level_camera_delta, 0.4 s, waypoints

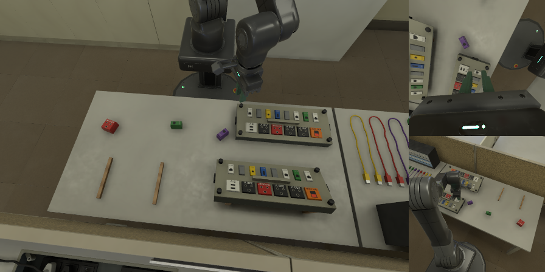R 110 528 390, 0 100 0, -32 0 95, 21. Base. Camera 1430, -2 91 42, 100 2 0

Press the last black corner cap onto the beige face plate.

done
